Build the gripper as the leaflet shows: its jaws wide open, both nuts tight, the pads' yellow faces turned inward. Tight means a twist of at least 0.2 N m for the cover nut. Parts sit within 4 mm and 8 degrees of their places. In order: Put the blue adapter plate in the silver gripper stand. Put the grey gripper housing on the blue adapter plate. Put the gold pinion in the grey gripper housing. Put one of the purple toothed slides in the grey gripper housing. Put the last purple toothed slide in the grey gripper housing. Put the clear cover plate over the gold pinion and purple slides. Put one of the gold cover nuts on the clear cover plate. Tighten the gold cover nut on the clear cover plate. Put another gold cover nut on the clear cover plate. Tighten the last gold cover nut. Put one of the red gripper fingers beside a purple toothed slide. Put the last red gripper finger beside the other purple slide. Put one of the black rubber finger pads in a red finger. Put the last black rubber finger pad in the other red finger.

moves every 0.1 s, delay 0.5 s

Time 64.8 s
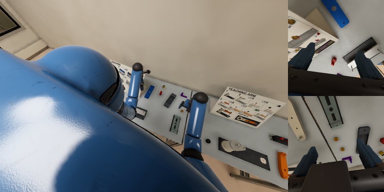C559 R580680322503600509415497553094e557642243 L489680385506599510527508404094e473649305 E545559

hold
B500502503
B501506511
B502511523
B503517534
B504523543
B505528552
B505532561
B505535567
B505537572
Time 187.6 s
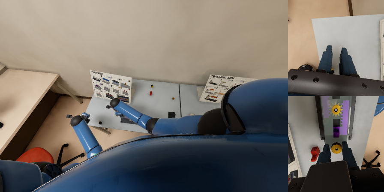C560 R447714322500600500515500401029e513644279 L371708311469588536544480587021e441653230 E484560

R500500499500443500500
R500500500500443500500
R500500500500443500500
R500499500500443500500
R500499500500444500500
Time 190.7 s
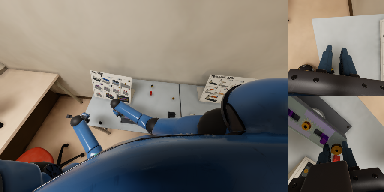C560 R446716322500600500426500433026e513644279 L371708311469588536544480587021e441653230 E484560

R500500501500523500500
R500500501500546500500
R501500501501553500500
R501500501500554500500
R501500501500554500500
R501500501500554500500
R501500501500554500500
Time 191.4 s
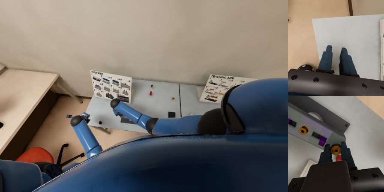C560 R446716322500600500412500452024e513644279 L371708311469588536544480587021e441653230 E484560

R501500501500554499500
R501500501500554499500
R501500501500554500500
R502500501500555500500
R502500501500554499500
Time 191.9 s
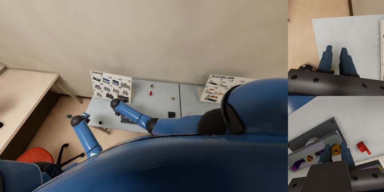C560 R446716322499600500413500550024e513644279 L371708311469588536544480587021e442653230 E484560

R502500501500554499500
R502500501500554500500
R502500500500554500500
R502500500500555500500
R501500500500555500500
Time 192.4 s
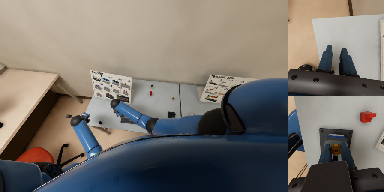C560 R446716322500600500498500600024e513644279 L371708311469588536544480587021e442653230 E484560

R501500500500554500500
R501500500500554500500
R501500500500553500500
R501500500500553500500
R501500500500554500500
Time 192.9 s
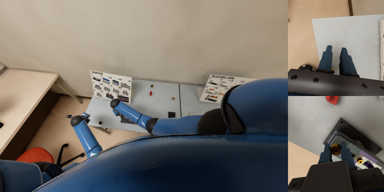C560 R446716322500600500585500553024e513644279 L371708311469588536544480587021e442653230 E484560

R501500500500554500500
R501500500500554500500
R501500500500553500500
R500500500500553500500
R500500500500553500500
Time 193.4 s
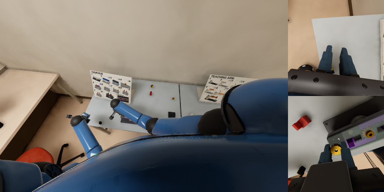C560 R446716322500600500589500455024e513644279 L371708311469588536544480587021e442653230 E484560

R500500500500550500500
R500500501500531500500
hold
hold
R500500501500500500500
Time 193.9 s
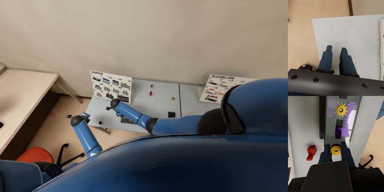C560 R446716322500600500507500400024e513644279 L371708311469588536544480587021e441653230 E484560

hold
R500500501500500500515
R500500501500500500505
hold
hold
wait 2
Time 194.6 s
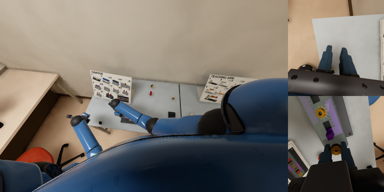C560 R446716322500600500469500405024e513644280 L371708311469588536544480587021e441653230 E484560

R500499499501496500500
R500496499500477500500
R500493500500456500500
R501492500500447500500
R501493500500445500500
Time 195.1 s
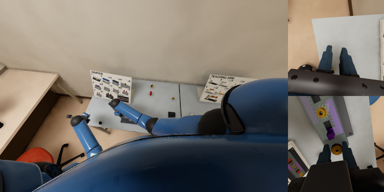C560 R446716322500600500469500405029e513644279 L371708311469588536544480587021e441653229 E484560

R500496500500445500500
R500499500500444500500
R500499500500443500500
R500499500500443500500
R500500500500444499500
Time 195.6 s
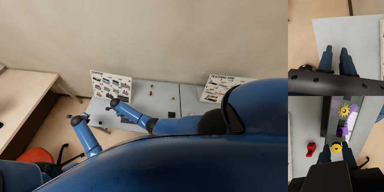C560 R447713322500600500535500406029e513644279 L371708311469588536544480587021e441653230 E484560

R500500500500444499500
R500499500500443500500
R500500500500443500500
R500500499500444500500
R500500499500443500500
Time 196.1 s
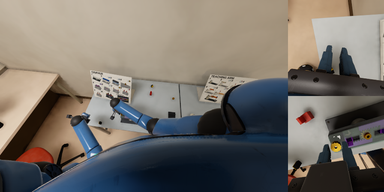C560 R447713322500600500599500487029e514644279 L371708311469588536544480587021e441653230 E484560

R500500500500443500500
R500500500500444500500
R500499500500444500500
R500499500500443499500
R500500500500443499500
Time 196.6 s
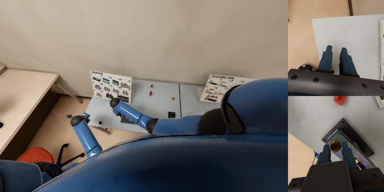C560 R446713322500600500558500582029e513644279 L371708311469588536544480587021e441653230 E484560

R500500500500443500500
R501500500500444500500
R501500500500444500500
R500500500500443500500
R500500500500443500500
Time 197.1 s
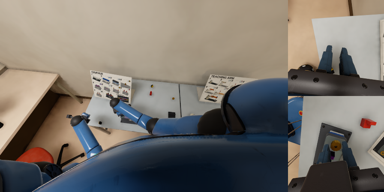C560 R446713322500600500454500589029e513644279 L371708311469588536544480587021e441653230 E484560

R500499500500443500500
R500500500500446500500
R500506499500461500500
R500512499500478500470
R500509500500490500500
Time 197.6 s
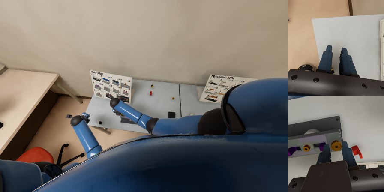C560 R446713322500600500400500500029e513644279 L371708311469588536544480587021e441653230 E484560

hold
hold
hold
hold
R501500501500523500500
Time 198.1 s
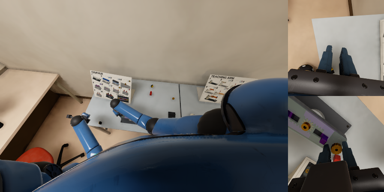C560 R446716322500600500425500433029e513644279 L371708311469588536544480587021e441653230 E484560

R501500501500546500500
R501500501500553500500
R501500501500554500500
R501500501500555500500
R501500501500554500500
R501500501501554500500
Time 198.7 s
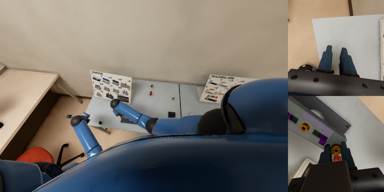C560 R446716322500600500418500443024e513644279 L371708311469588536544480587021e441653230 E484560

R501500501501555500500
R501500501500554500500
R501500501500554500500
R501500501501555500500
R501500501501554500500
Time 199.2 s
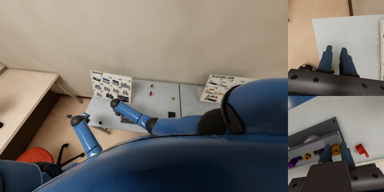C560 R446716322500600500408500540024e513644280 L371708311469588536544480587021e442653230 E484560

R501500501500554500500
R501500501500554500500
R501500501500555500500
R501500500500555500500
R501500500500554500500
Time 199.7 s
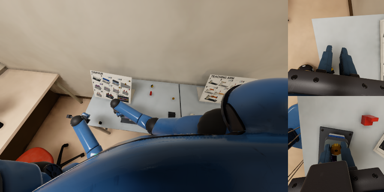C560 R446716322500600500488500599024e513644280 L371708311469588536544480587021e442653230 E484560

R501500500500554500500
R501500500500553500500
R501500500500553500500
R501500500500553500500
R501500500500554500500
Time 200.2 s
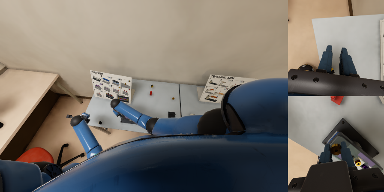C560 R446716322500600500579500561024e513644279 L371708311469588536544480587021e442653230 E484560

R501500500500554500500
R501500500500554500500
R501500500500553500500
R501500500500553500500
R501500500500554500500
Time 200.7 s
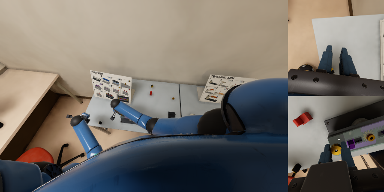C560 R446716322500600500593500464024e513644279 L371708311469588536544480587021e442653230 E484560

R501500500500550500500
R501500501500530500500
R501500501500511500500
hold
hold
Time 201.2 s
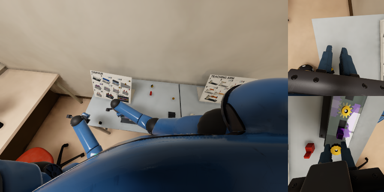C560 R446716322500600500518500402024e513644279 L371708311469588536544480587021e442653230 E484560

R501500501500499500515
R501500501500499500505
hold
hold
hold
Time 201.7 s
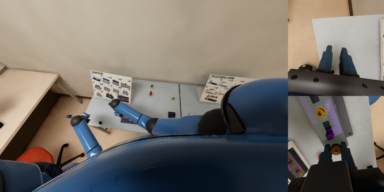C560 R446716322500600500469500405024e513644279 L371708311469588536544480587021e442653230 E484560

hold
R499499499500496500500
R499496499500477500500
R500493500500456500500
R501492500500447500500
R500492500500446500500
R500495500500445500500
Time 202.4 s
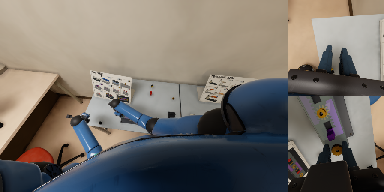C560 R447717322500600500470500405029e513644279 L371708311469588536544480587021e441653230 E484560

R500498500500444500500
R500499500500443500500
R500500500500443499500
R500500500500443499500
R500499500500443500500
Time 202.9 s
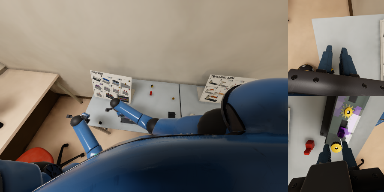C560 R446713322500600500544500410029e513644279 L371708311469588536544480587021e441653230 E484560

R500500500500443500500
R500500500500443500500
R500499500500444500500
R500500500500444500500
R500500499500443499500
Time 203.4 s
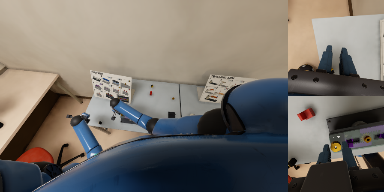C560 R446713322500600500600500509029e513644279 L371708311469588536544480587021e441653230 E484560

R500499500500443499500
R500500500500443500500
R501500500500444500500
R501500500500444500500
R500500500500443500500
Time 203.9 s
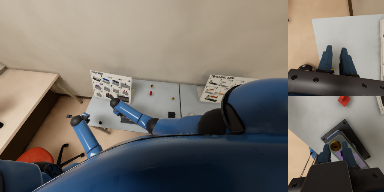C560 R446713322499600500548500588029e513644279 L371708311469588536544480587021e441653230 E484560

R500500499500443500500
R500499499500444500500
R500499500500444500500
R500500500500443500500
R500500500500443500500
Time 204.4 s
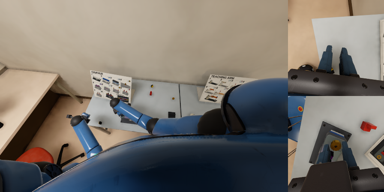C560 R447713322500600500436500577029e513644279 L371708311469588536544480587021e441653230 E484560

R500501500500446500500
R500507500500461500500
R500512500500477500470
R500509500500490500500
hold
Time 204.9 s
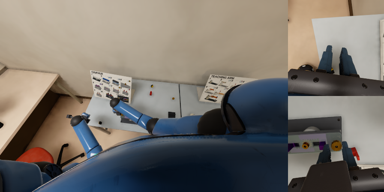C560 R447713322500600500402500478029e513644279 L371708311469588536544480587021e441653230 E484560

hold
hold
hold
hold
hold
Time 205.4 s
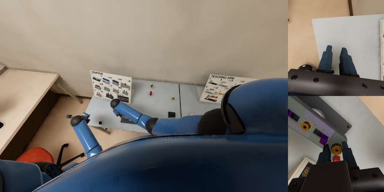C560 R446717322500600500426500433029e513644279 L371708311469588536544480587021e441653230 E484560

R501499500500523500500
R501499500500545500500
R501499500500553500500
R501499500500554500500
R501500500500554500500
R501500500500553500500
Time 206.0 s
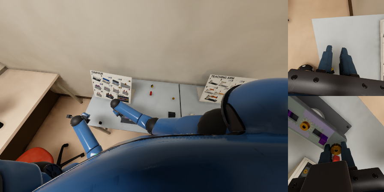C560 R446717322500600500423500436024e513644279 L371708311469588536544480587021e442653230 E484560

R501500500500553500500
R501500500500554500500
R501500500500554500500
R501500500500553500500
R501500500500553500500
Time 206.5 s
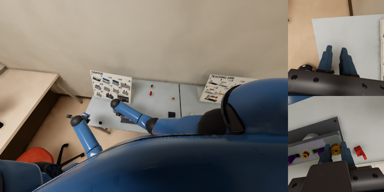C560 R446717322500600500405500532024e513644279 L371708311469588536544480587021e442653230 E484560

R501500500500554500500
R501500501500554500500
R501500501500553500500
R501500501500553500500
R501500501500553500500
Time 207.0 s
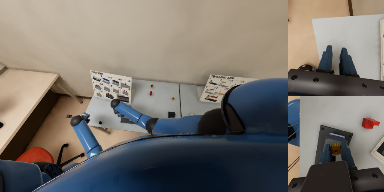C560 R446717322500600500478500598024e513644279 L371708311469588536544480587021e442653230 E484560

R501500501500554500500
R501500501500554500500
R501500501500553500500
R501500501500553500500
R501500501500554500500
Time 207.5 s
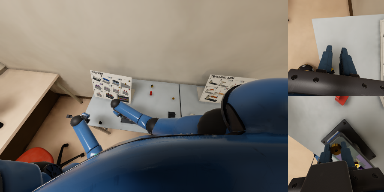C560 R446717322500600500572500569024e513644279 L371708311469588536544480587021e442653230 E484560

R501500501500554500500
R501500501500553500500
R501500501500553500500
R501500501500554500500
R501500501500554500500
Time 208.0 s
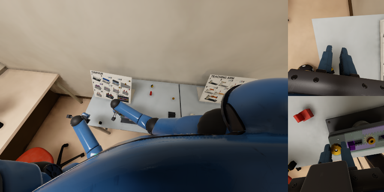C560 R446717322500600500596500474024e513644279 L371708311469588536544480587021e442653230 E484560

R501500501500553500500
R501500501500549500500
R501500501500531500500
hold
hold
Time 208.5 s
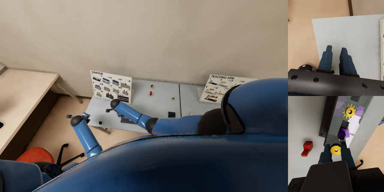C560 R446717322500600500527500404024e513644279 L371708311469588536544480587021e442653230 E484560

R501500500500500500500
hold
hold
R501500501500499500515
R501500501500499500505
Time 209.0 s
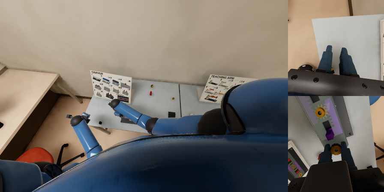C560 R446717322500600500470500405024e513644280 L371708311469588536544480587021e442653230 E484560

R501500501500500500500
hold
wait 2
R500499499500496500500
R500496499500477500500
R500492499500456500500
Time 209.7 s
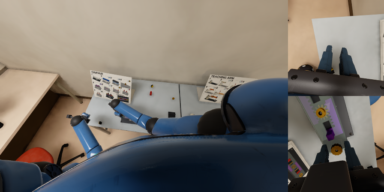C560 R446717322500600500469500405034e513644280 L371708311469588536544480587021e441653230 E484560

R500491500500447500500
R501492500500446500500
R500495500500444500500
R500498500500443500500
R500499500500444500500
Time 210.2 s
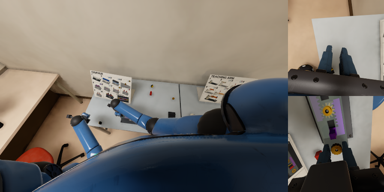C560 R446715322500600500504500400029e513644279 L371708311469588536544480587021e441653230 E484560

R500500500500444500500
R500500500500444499500
R500500500500443499500
R500499500500443500500
R500499500500443500500
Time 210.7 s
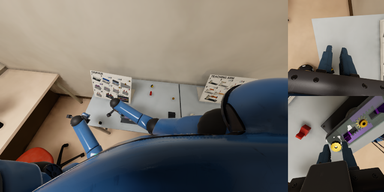C560 R446713322500600500584501446029e513644279 L371708311469588536544480587021e441653230 E484560

R500500500500443500500
R500500500500444500500
R500500500500444500500
R500500500500443499500
R500500500500443499500
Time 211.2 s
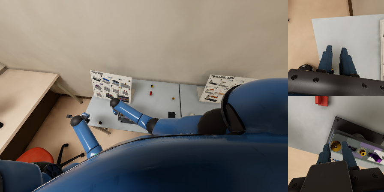C560 R446713322500600500587500550029e513644279 L371708311469588536544480587021e441653230 E484560

R500499500500443500500
R501500499500444500500
R501500499500444500500
R500500500500443500500
R500499500500443500500
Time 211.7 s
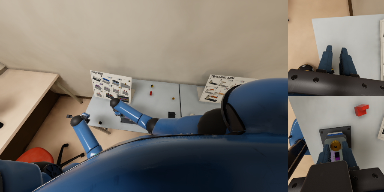C560 R446713322500600500495500600029e513644279 L371708311469588536544480587021e441653230 E484560

R500499500500443500500
R500500500500443500500
R500500500500444500500
R500501500500447500500
R500507500500461500500
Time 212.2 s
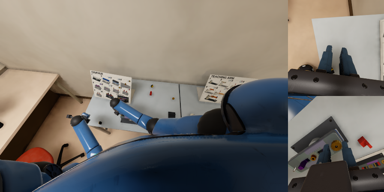C560 R446713322500600500405500532029e513644279 L371708311469588536544480587021e441653230 E484560

R500513500500477500471
R500510500500490500500
R500503500500497500500
hold
hold
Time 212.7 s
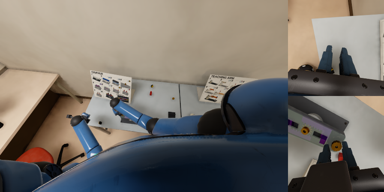C560 R446714322500600500417500444029e513644279 L371708311469588536544480587021e441653230 E484560

hold
hold
hold
R501499500500523500500
R501499500500546500500
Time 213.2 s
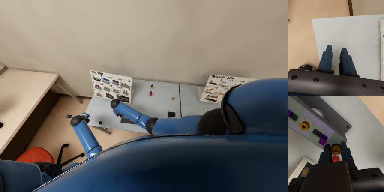C560 R446717322500600500426500432024e513644280 L371708311469588536544480587021e442653230 E484560

R501500500500553500500
R501500500500554500500
R501500500500554500500
R501500500500553500500
R501500500500553500500
R501500500500554500500
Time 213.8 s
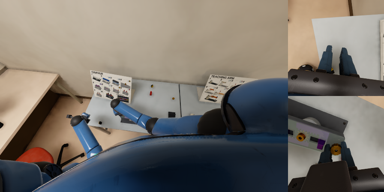C560 R446717322500600500404500471024e513644279 L371708311469588536544480587021e442653230 E484560

R501500500500554500500
R501500500500553500500
R501500500500553500500
R501500500500553500500
R501500501500553500500
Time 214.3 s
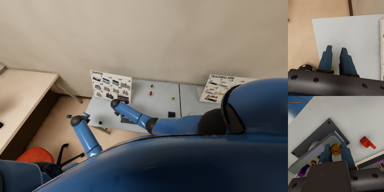C560 R446717322500600500426500567024e513644279 L371708311469588536544480587021e442653230 E484560

R501500501500554500500
R501500501500554500500
R501500501500553500500
R501500501500554500500
R501500501500554500500
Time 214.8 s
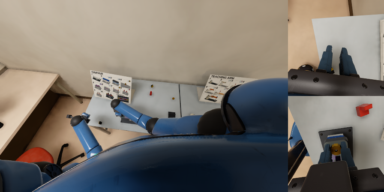C560 R446717322500600500519500598024e513644279 L371708311469588536544480587021e442653230 E484560

R501500501500553500500
R501500501500553500500
R501500501500554500500
R501500501500554500500
R501500501500554500500
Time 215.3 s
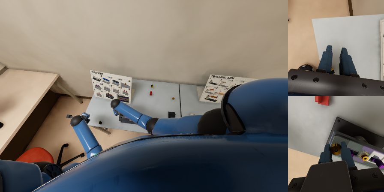C560 R446717322500600500594500534024e513644279 L371708311469588536544480587021e442653230 E484560

R501500501500554500500
R501500501500555500500
R501500500500555500500
R500500500501554500500
R499500500501551500500
